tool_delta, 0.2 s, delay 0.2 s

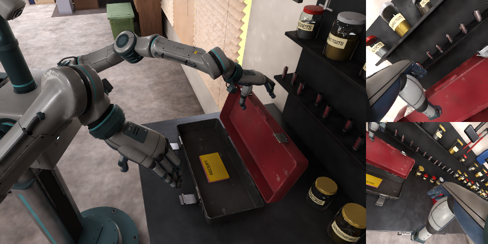R -67 421 338, 0 100 0, 99 0 -14, 93, tips 15 -10 122, 21 103 119, 4 105 123, -13 105 119, -28 101 98. L 249 517 707, 29 95 8, -92 30 -23, 88, tips 15 4 122, 21 -98 121, 4 -99 123, -12 -100 120, -28 -98 101. Camera 777, 0 65 76, 100 1 0

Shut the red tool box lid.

R500500500500500500500 L503504553501500500494t500496500i500504501m500505500r500504500l500504502
